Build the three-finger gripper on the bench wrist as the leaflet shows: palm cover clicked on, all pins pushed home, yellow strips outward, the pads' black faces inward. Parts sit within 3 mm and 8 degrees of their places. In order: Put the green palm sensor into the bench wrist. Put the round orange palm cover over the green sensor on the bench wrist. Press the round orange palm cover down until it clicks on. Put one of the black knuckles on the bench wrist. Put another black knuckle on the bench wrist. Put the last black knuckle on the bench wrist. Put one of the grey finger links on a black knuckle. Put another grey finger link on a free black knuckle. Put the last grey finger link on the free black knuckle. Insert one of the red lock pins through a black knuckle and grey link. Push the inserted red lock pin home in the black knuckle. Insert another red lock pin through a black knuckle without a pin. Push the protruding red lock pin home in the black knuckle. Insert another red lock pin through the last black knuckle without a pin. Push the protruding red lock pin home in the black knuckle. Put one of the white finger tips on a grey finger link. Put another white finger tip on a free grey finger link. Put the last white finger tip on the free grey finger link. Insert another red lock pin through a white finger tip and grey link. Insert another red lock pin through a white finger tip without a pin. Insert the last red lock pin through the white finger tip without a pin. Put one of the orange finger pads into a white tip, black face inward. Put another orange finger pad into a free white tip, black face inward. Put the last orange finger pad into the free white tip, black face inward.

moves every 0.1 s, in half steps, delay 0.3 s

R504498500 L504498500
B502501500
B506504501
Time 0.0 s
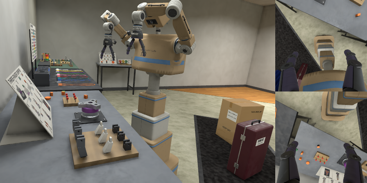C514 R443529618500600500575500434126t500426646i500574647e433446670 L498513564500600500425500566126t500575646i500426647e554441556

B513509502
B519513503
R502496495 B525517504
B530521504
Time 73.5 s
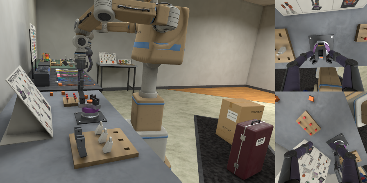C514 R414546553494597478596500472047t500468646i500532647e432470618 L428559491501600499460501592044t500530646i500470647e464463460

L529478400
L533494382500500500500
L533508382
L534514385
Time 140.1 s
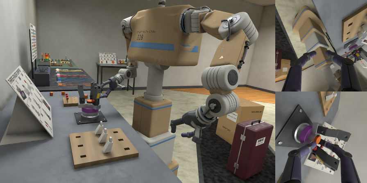C514 R453572504446543428494412452025t500479646i500521646e494534610 L546577407472572563406466497026t500521646i500479647e580483403

hold
hold
R508494510
R520490518
R533484530
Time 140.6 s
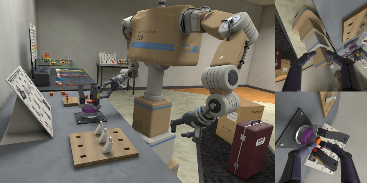C514 R455572504446543428494412452025t500479646i500521646e496534610 L546577407472572563406466497026t500521646i500479647e580483403

R544478541
R545476543
R539480534
R527486526
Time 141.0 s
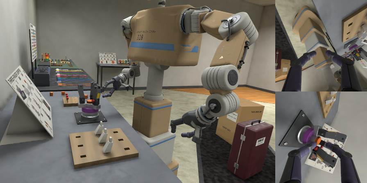C514 R459571507446543428494412452025t500479646i500521646e498532613 L546577407472572563406466497026t500521646i500479647e580483403

R517490515e503492512
R507494508
hold
hold
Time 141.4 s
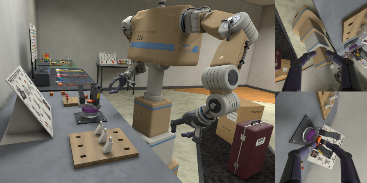C514 R467567515446543428494412452025t500479646i500521646e504527620 L546577407472572563406466497026t500521646i500479647e580484403

hold
B500500497
B500497487
B499494472
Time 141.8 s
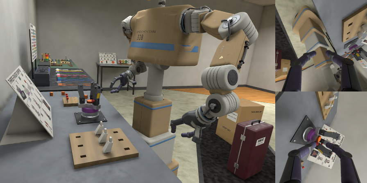C514 R468566515446543428494412452025t500479646i500521646e503526620 L546577407472572563406466497026t500521646i500479647e580483403

B499491457
B499488445
B499487437
B499486432
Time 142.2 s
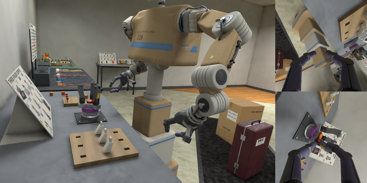C514 R467566521442543431491412453025t500479646i500521646e507526623 L537577408476572565406466503026t500521646i500479647e573483402

B499484428
B498485431
B498487437
B499488446
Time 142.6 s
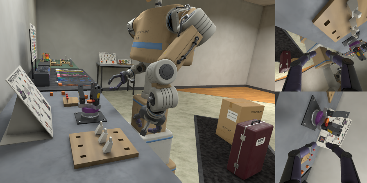C514 R462566539430543444482412455025t500479646i500521646e521526631 L510577415489572568408466521026t500521646i500479647e546483401

B500490457
B500494471
B500497486
hold
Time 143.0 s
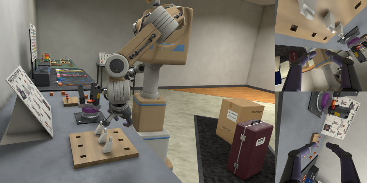C514 R462566556421543457474412459025t500479646i500521646e537526636 L487577426502572569414466537026t500521646i500479647e518483406

hold
hold
hold
L490488506492506501500t500503500i500498500
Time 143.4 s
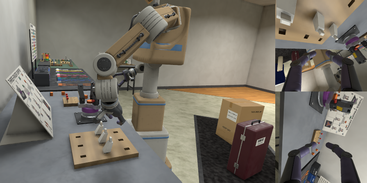C514 R462566560419543460473412460025t500479646i500521646e542526637 L482577428504572569415466541026t500521646i500479647e510484409

L477480511482514503500t500510500i500491500
L462478524471524507500
L453482534461532511500
L451492539454536514500
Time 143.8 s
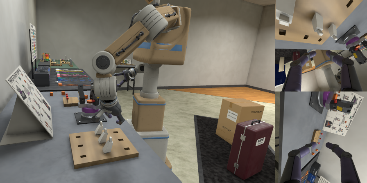C514 R462566560419543460473412460025t500479646i500521646e542526637 L480576429506575566417467545028t500523646i500478647e509482408

L455504539450538515500
L460520535450538520500
L469532525452534521500
L481540518459528521500
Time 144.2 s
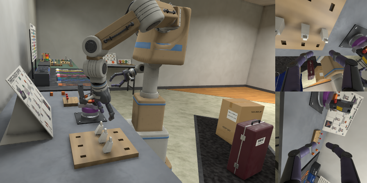C514 R462566560419543460473412460025t500479646i500521646e542526637 L471575435511592539434478571044t500531646i500470647e506475409

L490546513468522517500
L496550506482512509500
L499550503e493542514
L502538499
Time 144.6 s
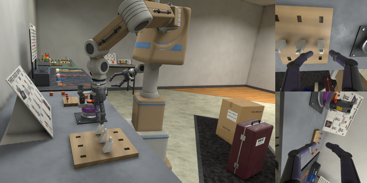C514 R462566560419543460473412460025t500479646i500521646e542526637 L464583439502600506455496589044t500531646i500470647e497475413

L504524500
L503512503
hold
hold
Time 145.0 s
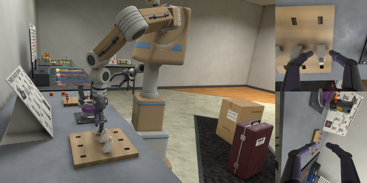C514 R462566560419543460473412460025t500479646i500521646e542526637 L464593439500600501458499591044t500531646i500470647e494483417

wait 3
L500496500
hold
hold
L501498502
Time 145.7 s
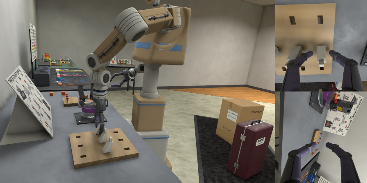C514 R462566560419543460473412460025t500479646i500521646e542526637 L464594439500600501458499591044t500531646i500470647e494484417

hold
Lt500493500i500507500
L501498504t500487500i500513500
L501500504t500487500i500513500
L501500504t500496499i500505499
Lt500488495i500518493
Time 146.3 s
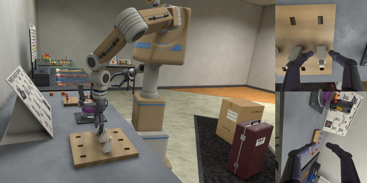C514 R462566560419543460473412460025t500479646i500521646e542526637 L464595439500600501458499591038t500527646i500473647e494484417

Lt500480491i500529486
L501498502t500474487i500537480
Lt500472486i500539477
L501494502
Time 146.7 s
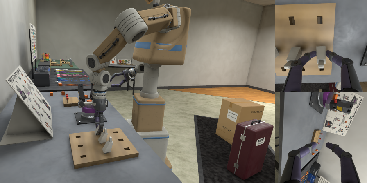C514 R462566560419543460473412460025t500479646i500521646e542526637 L464595439500600501458499591021t500519646i500481646e494485418

L501482502
L501468504
L497454508
L490444517
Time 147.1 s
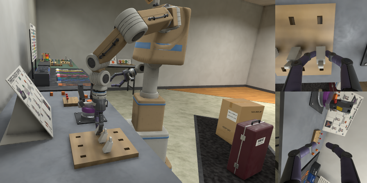C514 R462566560419543460473412460025t500479646i500521646e542526637 L464595439500600501458499591019t500517645i500482646e494485418

L479426539
L467412558
L460404572499500496500
L458402579496500495500
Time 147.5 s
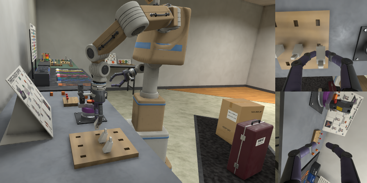C514 R462566560419543460473412460025t500479646i500521646e542526637 L462584442499600501458499591019t500517645i500482646e494479416

L461404580
L461400586499502496500e441426568
L458404590499502496500t500474487i500538478e442410583
L454412589497502497500e448426592
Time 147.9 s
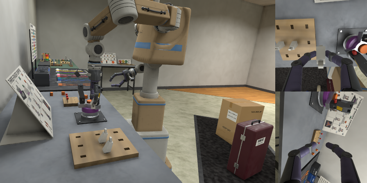C514 R462566560419543460473412460025t500479646i500521646e542526637 L453564457500600499458501591019t500517645i500482646e485470422

L444428591e456444595
L438446587502500499500e464456598
L438476572503500503500e471482585
L441504553504502505500
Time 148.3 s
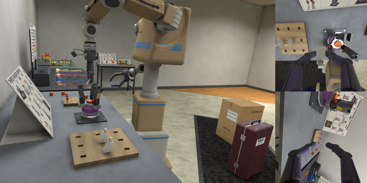C514 R462566560419543460473412460025t500479646i500521646e542526637 L443545476502600497459503591019t500517645i500482646e474454438

L462520528
L482522509501500504500
L496514501
L502504499
